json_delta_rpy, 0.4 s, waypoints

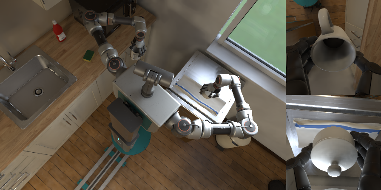R 519 -262 192, 0 0 -100, -26 96 0, 80, tips 0 -49 145, 23 43 147, 0 49 147, -23 43 147. L 374 363 224, -3 1 -100, 3 100 1, 71, tips 0 44 145, 23 -42 147, 0 -44 147, -23 -34 147. Base. Camera -300 -181 1454, 33 19 -93, 69 -71 10

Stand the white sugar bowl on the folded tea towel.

{"right": {"position": {"x": 24.4, "y": -22.2, "z": -21.6}, "rotation": {"roll": 0.0, "pitch": -0.2, "yaw": -0.1}, "grip": 0.52, "thumb": {"thumb_x": 0.0, "thumb_y": 19.0, "thumb_z": -1.7}, "index": {"index_x": 0.0, "index_y": -11.8, "index_z": -1.0}, "middle": {"middle_x": 0.0, "middle_y": -10.1, "middle_z": -0.2}, "ring": {"ring_x": 0.0, "ring_y": -11.8, "ring_z": -1.0}}, "left": {"position": {"x": 59.4, "y": -133.9, "z": -21.9}, "rotation": {"roll": -0.4, "pitch": -0.1, "yaw": -0.1}, "grip": 0.45, "thumb": {"thumb_x": 0.0, "thumb_y": -17.7, "thumb_z": -2.0}, "index": {"index_x": 0.0, "index_y": 12.4, "index_z": -1.3}, "middle": {"middle_x": 0.0, "middle_y": 9.8, "middle_z": -0.1}, "ring": {"ring_x": 0.0, "ring_y": 3.8, "ring_z": -0.6}}}
